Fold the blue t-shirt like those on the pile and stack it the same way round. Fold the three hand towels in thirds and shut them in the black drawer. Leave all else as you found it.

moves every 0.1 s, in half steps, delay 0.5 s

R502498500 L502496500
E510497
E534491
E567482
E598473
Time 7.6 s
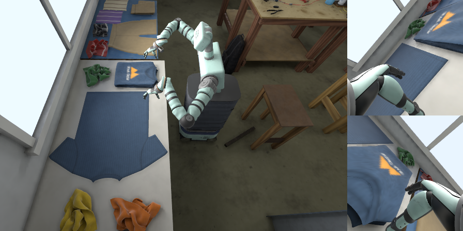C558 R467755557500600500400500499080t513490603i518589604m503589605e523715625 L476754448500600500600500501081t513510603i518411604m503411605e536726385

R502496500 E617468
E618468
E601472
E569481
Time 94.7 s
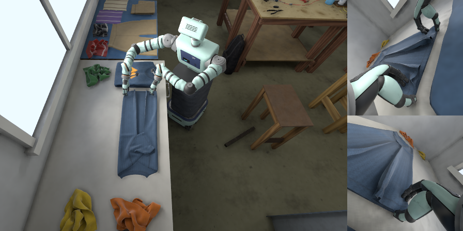C558 R423779478499600497481497402031t513518605i518562605m504562605e433748574 L476778482498600497542504590032t513483605i517439605m503439605e544733456

Rt500505500i500493500m500495500 Lm500505500
R503502501t500505500i500493500m500495500 Lt500494500i500506500m500505500
R503504501t500505500i500493500m500495500 Lt500495500i500506500m500505500
Rt500505500i500492499m500495500 Lt500495500i500506500m500505500
Rt500506500i500492499m500495500 Lt500494500i500507500m500505500
R501504502t500506499i499492499m500495500 Lt500494500i500507500m500505500
Rt500507499i499493499m500495500 Lt500494499i499508499m500505500
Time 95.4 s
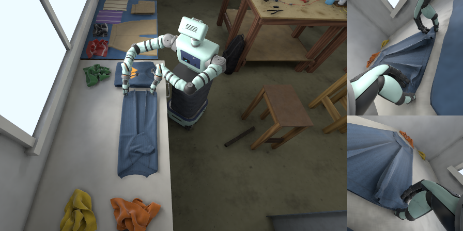C558 R423779478499600497481497402023t513521605i518557606m504558605e433748574 L476778482498600497542504591022t513478605i518443606m503443605e544733456

Rt500507499i500493499m500495500 Lt500493499i499509499m500506500
Ri500496500m500495500 Li500508499m500506500
Rt500501500i500499500m499495500 L503502501t500494500i500503499m500506500
Rm499495499 Lt500496499i500504499m500502499
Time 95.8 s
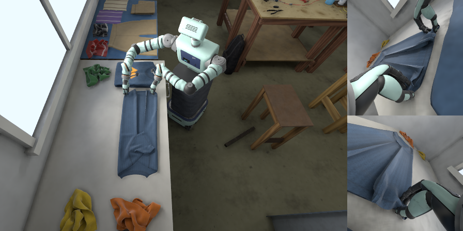C558 R423779478499600497481497402013t512525605i518551606m504552605e433748574 L476778481498600497542504591011t513473605i518449606m503448605e544733456

Rm500494499 Lt501483494i498513495m501506497
Rm500495500 L502504503t503470485i497522489m501511494
Ri500499499m500495500 Lt505463478i497527485m501513493
Rt501504499i500497499m500499499 Lm500510494
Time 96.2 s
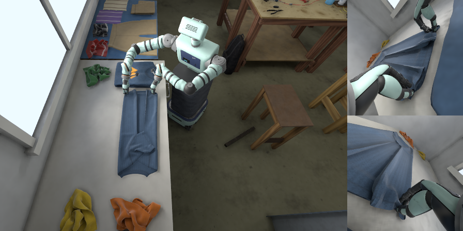C558 R423778478499600497481497402006t512528605i518547606m504548606e433747574 L476778481498600497542504591003t513470605i518455606m503453606e544733456

Rt502517494i499489496m501496497
Rt504530487i498481492m501492495
Rt505536480i498477487m501488493 L503502501
R503496501503500501500 L503496498502500499500m498509495
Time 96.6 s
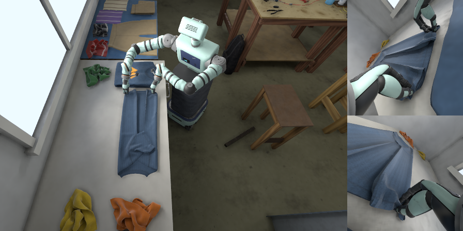C558 R423778478499600497481497402005t512527605i518547606m503543606e433747574 L476778482498600497542504591000t513468605i517457606m504458604e544733456

R502486499 L502486496504500500500
R502474496503500501500 L503474493504500500500
R506464494504500500500 L506468494504500500500
R505462492504500500500t505533481 L506464491506500499500t508468481
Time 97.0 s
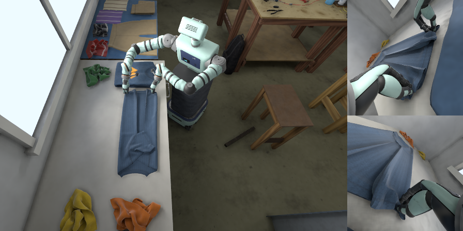C558 R423779478499600497481497402000t513531604i518543605m503541605e433747574 L476778482498600497542504591000t513467605i518458606m506459604e544733456

R503462493504500500500 L506462491506502499500m501511494
R501464495504500500500 L505462492504502500500i498513491
R500464493505500501500 L501464495504500500500i499510493
R503466493505500501500 L501466495503500498500
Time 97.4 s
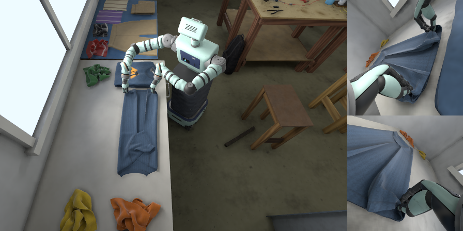C558 R423775477499600499481499402000t512532604i518543605m504541604e432746573 L476774480499600500542501591000t509463603i517464603m503457604e545732455

R504470495504502500500 L503468493503500498500
R503478498 L503478498
L503490501
hold
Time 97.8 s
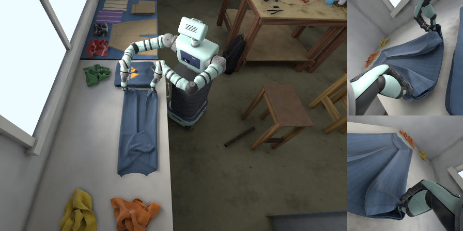C558 R423768476500600503481503402000t512532604i518544605m504541604e431741569 L476767479499600504543497590000t508460602i516472599m502455605e546727453

L503498501501500502500
hold
L503498501500500500500
hold
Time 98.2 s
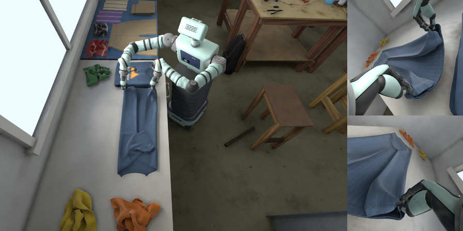C558 R423763475500600506480505402000t512532604i518544605m504541604e431737566 L476762478500600506543494590000t508460602i516472599m502455605e547723452

hold
hold
hold
hold
